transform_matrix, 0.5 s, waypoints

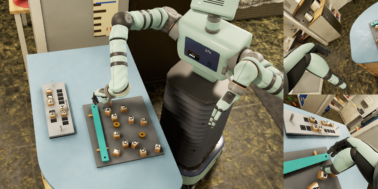R 586 -211 107, 1 -1 -100, 0 -100 1, 34, tips 13 16 104, 18 63 106, 3 63 105. L 484 284 336, 0 0 -100, -100 0 0, 81, tips 13 10 103, 18 -89 104, 3 -90 105. Base. Camera 1359 541 1308, -57 -39 -72, -63 77 8
right matrix: 1.000 0.004 0.008 0.586 0.004 -1.000 -0.005 -0.211 0.008 0.005 -1.000 0.107; gripper: 0.034; thumb: 0.013 0.016 0.104; index: 0.018 0.063 0.106; middle: 0.003 0.063 0.105
left matrix: 0.001 -1.000 -0.002 0.484 -1.000 -0.001 -0.002 0.284 0.002 0.002 -1.000 0.336; gripper: 0.081; thumb: 0.013 0.010 0.103; index: 0.018 -0.089 0.104; middle: 0.003 -0.090 0.105
base: 0.000 0.000 0.000

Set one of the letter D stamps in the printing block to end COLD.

right matrix: 0.854 -0.521 0.000 0.533 -0.521 -0.854 -0.001 -0.140 0.000 0.001 -1.000 0.107; thumb: 0.013 0.016 0.105; middle: 0.003 0.063 0.106
left matrix: 0.001 -1.000 -0.001 0.484 -1.000 -0.001 -0.001 0.284 0.001 0.001 -1.000 0.336
